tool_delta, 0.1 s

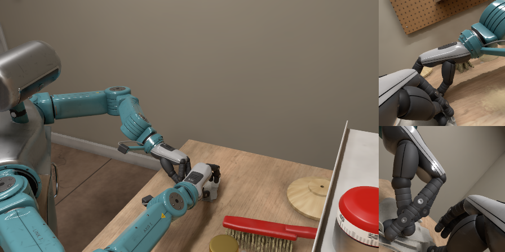R 24 614 783, 34 78 53, 42 -63 65, 25, tips 15 27 124, 21 67 125, 4 67 126. L -54 623 781, 17 87 -45, -91 32 27, 0, tips 12 -62 118, 21 -45 124, 5 -40 120. Camera 642, -2 48 88, 100 5 0

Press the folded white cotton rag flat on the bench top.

R500500501500500500504t500497501i500500501m500500500 L499501503500500500500t507482489i496522487m501505498
